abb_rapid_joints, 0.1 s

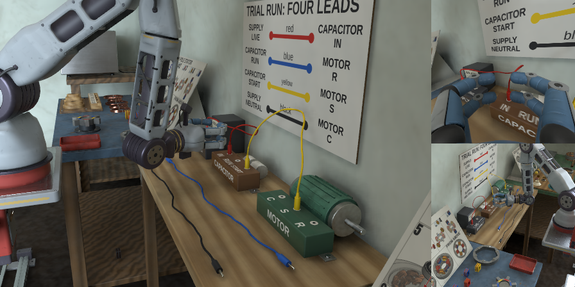R joints 22 49 142 128 96 -96, 801 4 124, 87 49 -2, 49 -87 -5, 22, tips 18 -19 131, 18 19 131, -18 19 131, -18 -19 131. Torso joints 380. Base. Camera 447 -980 404, 32 90 -29, 94 -34 0
MoveAbsJ [22.3,49.4,142.0,127.9,95.8,-96.1], vmax, fine, tool0;
g_MoveTo 22.4;
Set_thumb [18.1,-19.4,130.8];
Set_index [18.4,19.0,130.7];
Set_middle [-18.4,18.9,130.7];
Set_ring [-18.4,-19.3,130.6];
Set_torso [380.1];
Set_base [0.0,0.0,0.0];

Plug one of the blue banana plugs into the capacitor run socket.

MoveAbsJ [26.5,45.3,140.7,117.0,89.4,-94.7], vmax, fine, tool0;
Set_index [18.4,19.0,130.6];
Set_middle [-18.4,19.7,130.7];
Set_ring [-18.4,-19.6,130.4];
